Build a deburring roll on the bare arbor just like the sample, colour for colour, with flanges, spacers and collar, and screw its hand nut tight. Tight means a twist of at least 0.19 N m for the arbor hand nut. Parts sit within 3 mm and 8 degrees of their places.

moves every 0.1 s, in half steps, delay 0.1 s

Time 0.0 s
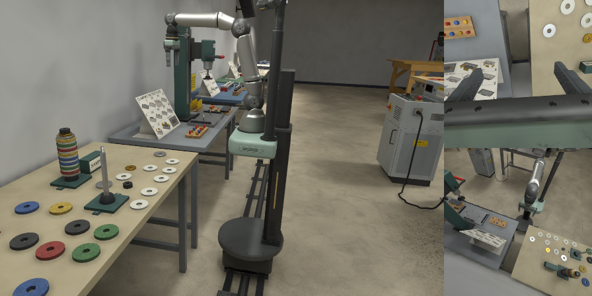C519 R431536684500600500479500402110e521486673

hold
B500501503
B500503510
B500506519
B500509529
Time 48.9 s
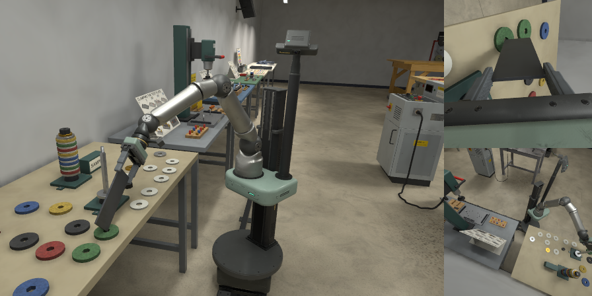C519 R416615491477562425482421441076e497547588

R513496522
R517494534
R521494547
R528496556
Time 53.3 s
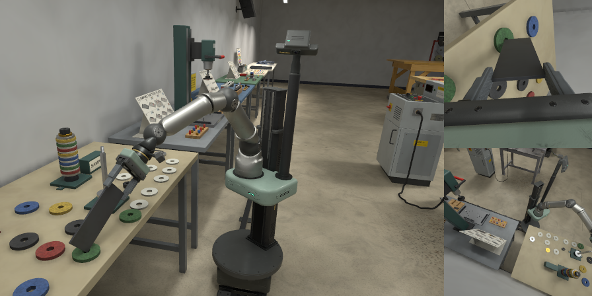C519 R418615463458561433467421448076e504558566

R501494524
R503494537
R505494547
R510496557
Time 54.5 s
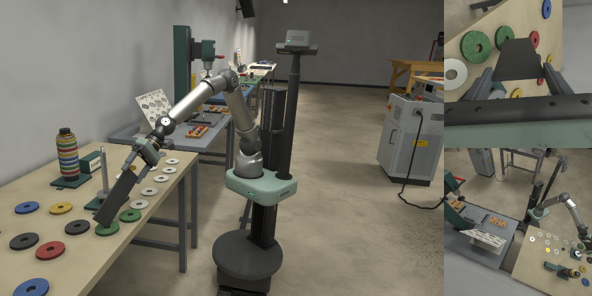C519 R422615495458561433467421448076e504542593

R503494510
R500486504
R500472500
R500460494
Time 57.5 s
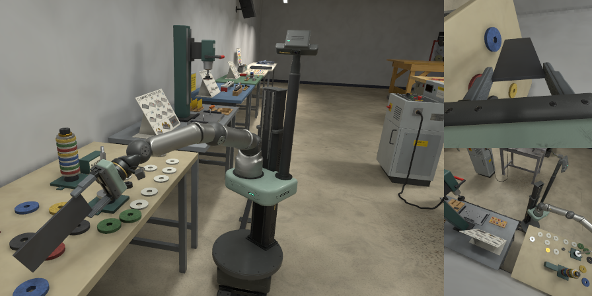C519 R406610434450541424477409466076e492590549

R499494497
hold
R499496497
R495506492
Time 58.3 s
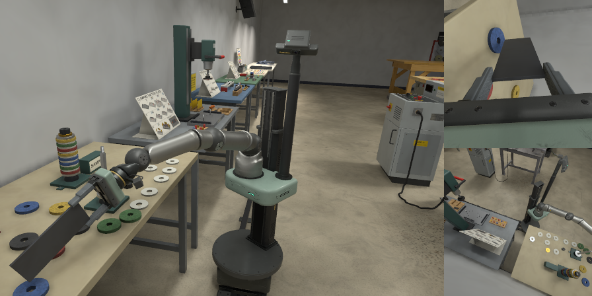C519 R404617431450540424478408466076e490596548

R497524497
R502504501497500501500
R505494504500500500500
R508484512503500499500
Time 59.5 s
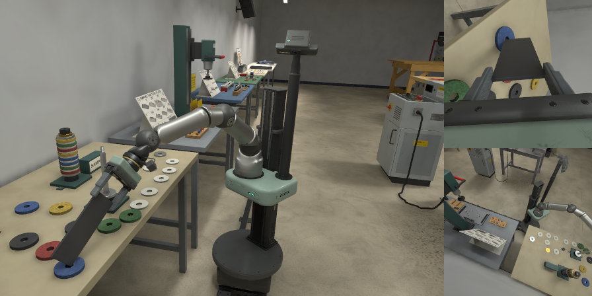C519 R415615450456560434467420450076e501573554

R536494572e536428546
R534496573e531438546
R533498569e520442555
R529496563e511452554
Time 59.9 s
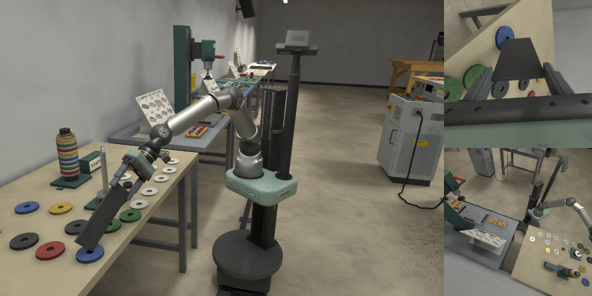C519 R423615466456560433467420450076e509556566

R527496551e508464546
R523498535e506474534
R517498524e504482523
R510498513e501490513
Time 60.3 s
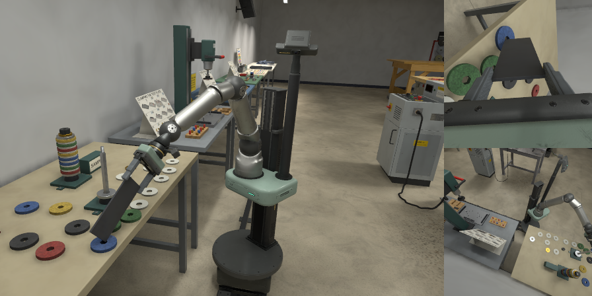C519 R428615476456560433467420450076e512547576

R506494507500500500500e500496506
R501478503e505496504
R501464498e507494505
R497458497e502494507
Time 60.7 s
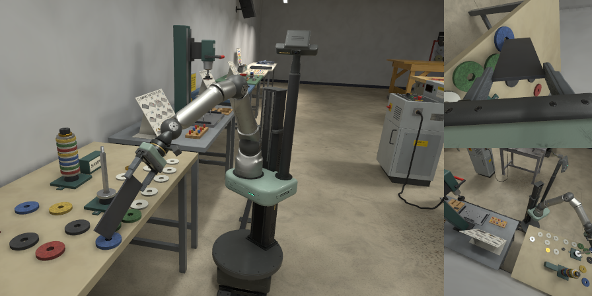C519 R429613477457562435466422448076e514546577

R490460498e499498504
R473458492e487506495
R454458486e472516485
R431464480e456530474
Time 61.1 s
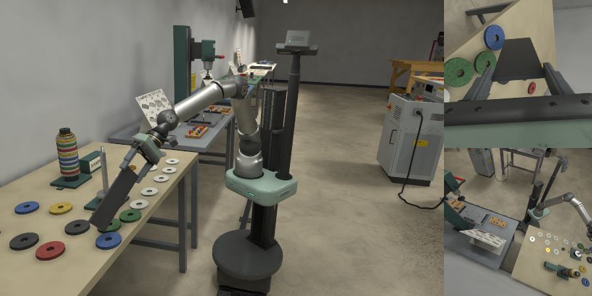C519 R425605476457562434466422448076e514547577

R420472475e443542465
R411480474494500504500e435552464
R413484475494498504500e428562465
R421490478e430566471
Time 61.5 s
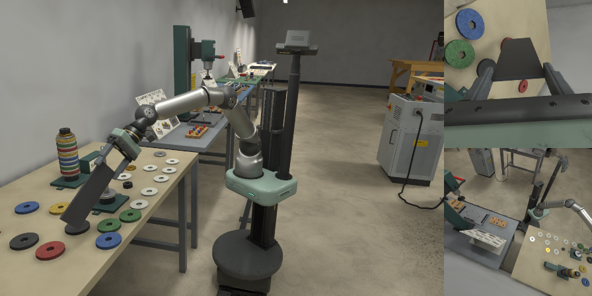C519 R407601470458562434466422448076e503556569

R435496479e438564476
R455500484e453548484
R469504490e468530490
R487500495e482512495
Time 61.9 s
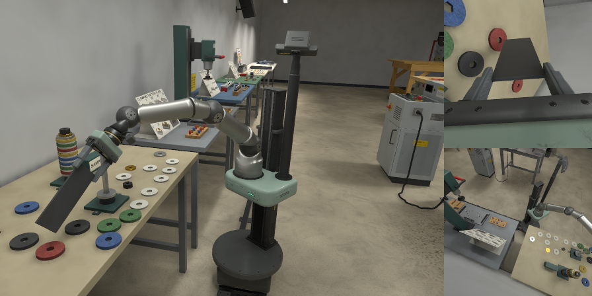C519 R394602466458562434467422448076e489571564

Re494500500
Re499494502
R500492500e499492502
Re498494499
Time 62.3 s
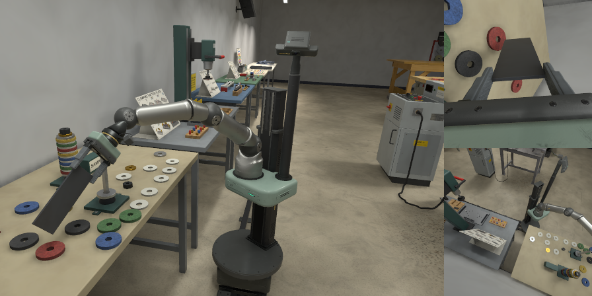C519 R393602466458562434467421448076e487574563

Re498496499
Re498496499
R498496499e497496497
R496508494e494504493
R494522489e491512490
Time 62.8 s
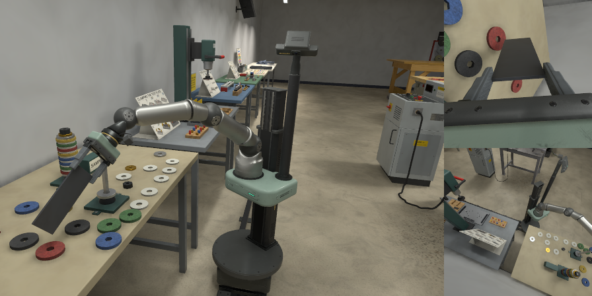C519 R393603466458562433467421448076e487574563

R492536486e489514489
R494542489e491510490
R496536494e496504494
R501524498e499496497
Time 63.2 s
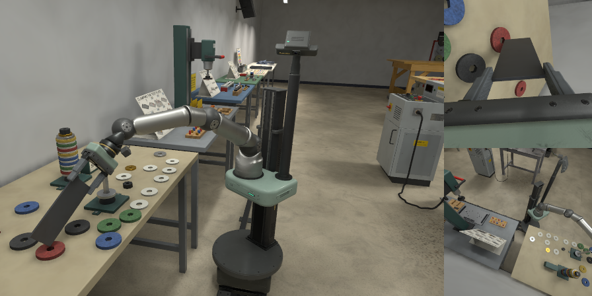C519 R391612463458561433467421448076e486578561

R506508502e502488501
R511498504e507480503
R518494509e515466506
R527494513e522454511
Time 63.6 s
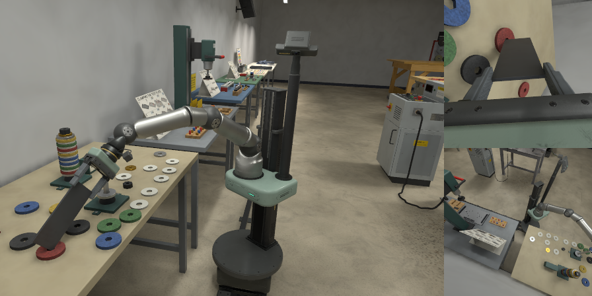C519 R393615464457561433467421448076e487577561

R540494520e530444518
R548494525e534440524
R548494525e530446527
R544496524e526452527
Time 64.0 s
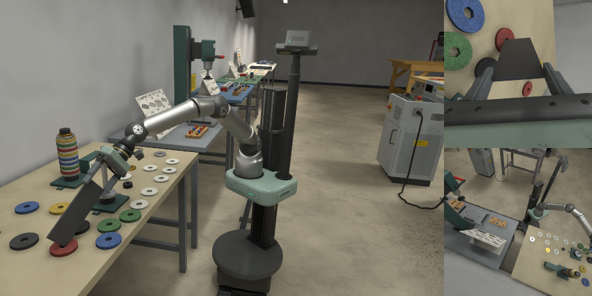C519 R402615469457561433467421448076e494566565

R533496519e517464524
R525494512e511476517
R515494506e505486510
R507492503e500492506
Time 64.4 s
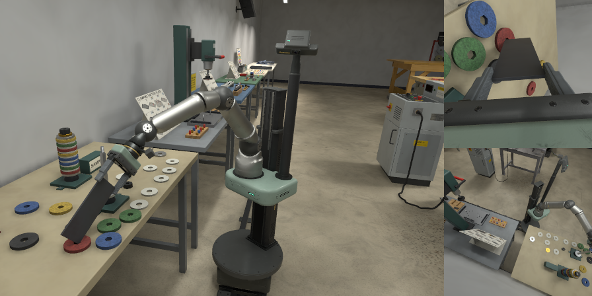C519 R409615472458562434467421448076e499558569

R501478503e500494504
R498464499e501494503
R495460496e499496504
R490466494492502505500e496498500
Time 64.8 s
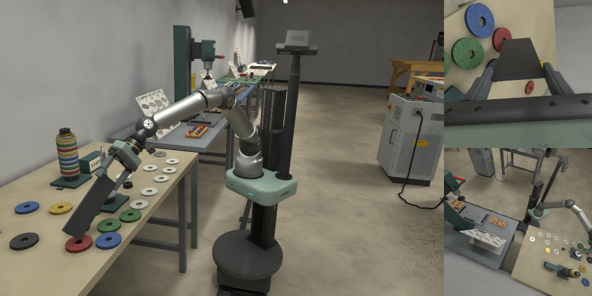C519 R409610472458562434467421448076e501557570

R473474485488506508500e488510491
R458480475486510509500e479524481
R448494467485512511500e472534478
R445506464482514514500e470542473
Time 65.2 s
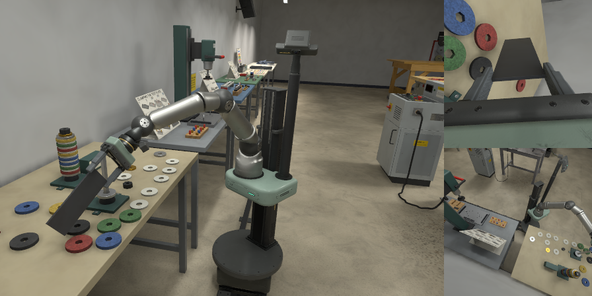C519 R402607468451555432468417455076e499560567

R444516461480516518500e469550469
R443524459480518518500e470562462
R442528456481516516500e470578456
R444530457483514517500e469592454
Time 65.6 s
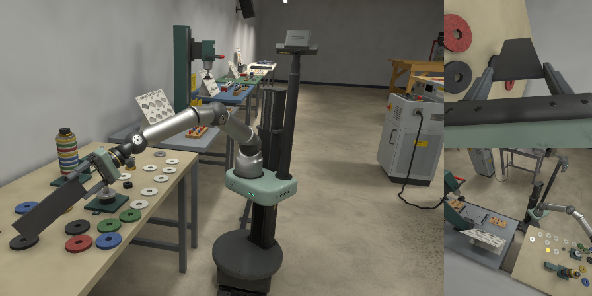C519 R389612459437540433473408470076e493572559

R447526460486512514500e471602459
R454522463489510513500e469608464
R469520471491506512500e471590480
R481516482493502508500e475566492
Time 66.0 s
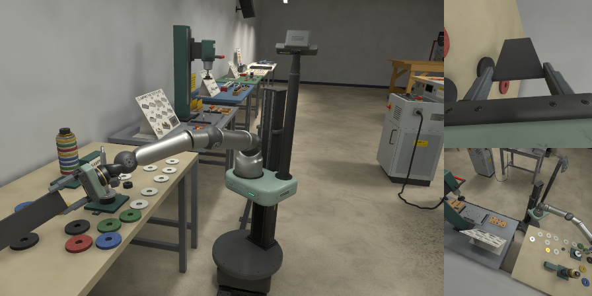C519 R379619451429530436479405479076e488594550

R490502492e484536498
Re493512497
Re497502497
R499496497e497500497
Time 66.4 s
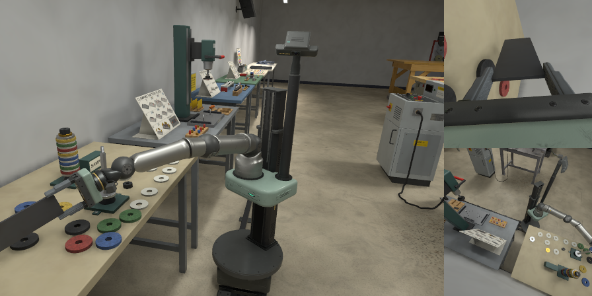C519 R377621449428528436479404480076e485603549

Re497500497
hold
R501494498498500506500
hold
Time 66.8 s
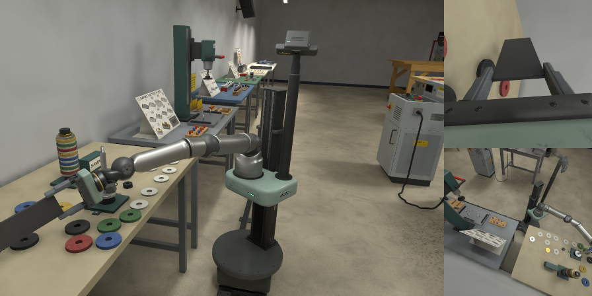C519 R377621449428528436480404480076e485603549

hold
R496504494
R494512493
R494520493
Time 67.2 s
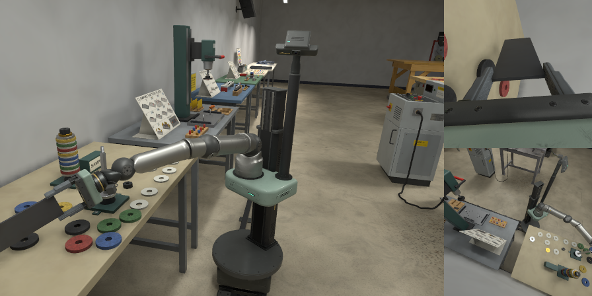C519 R377622449428528436480404480076e485604548

R496516494
R496516494
R496514494494502504500
R496508494
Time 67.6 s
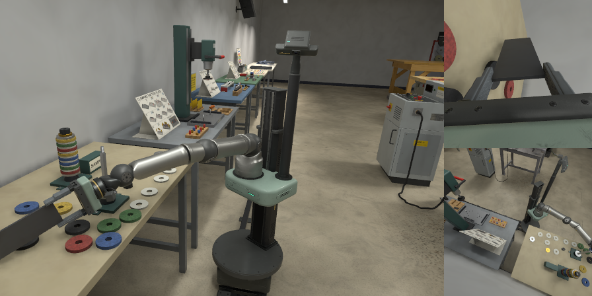C519 R376627448428528436480404480076e483609548

R498506495
R494502498494500500500
R493500502487504495500
R492498503481508488500
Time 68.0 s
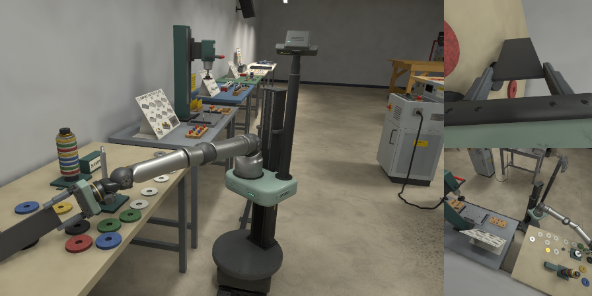C519 R375629448428528436478404483076e482612549

R494496504477508482500
R491496507473508481500
R491496507473510481500
R492496505473510481500
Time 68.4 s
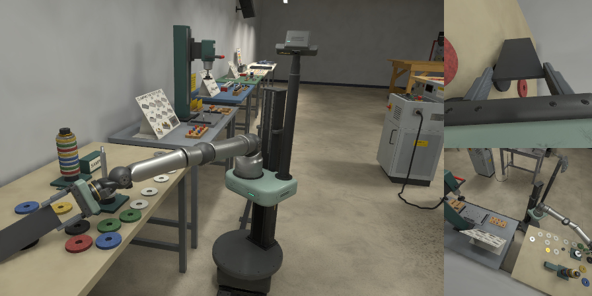C519 R373630449428529437462407501076e481613549

R492498505473510481500
R491498507474510479500
R493498508474508479500
R493500508474510479500
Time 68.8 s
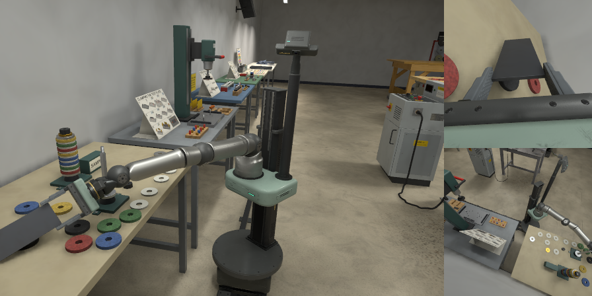C519 R372630451429531437447418520076e480613550

R493502508476510480500
R493504506476510480500
R495504509476510480500
R495506507476510480500
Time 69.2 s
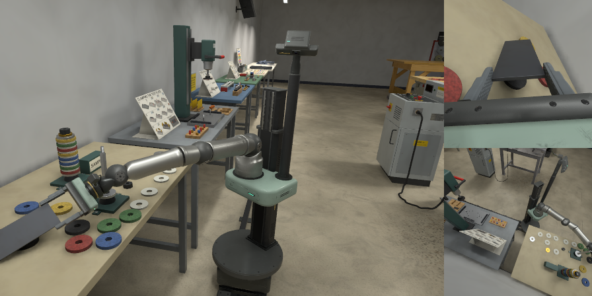C519 R370631453430531436436434539076e479612551

R497506507476510478500
R497506507476510478500
R497508507476510478500
R499512508479510477500
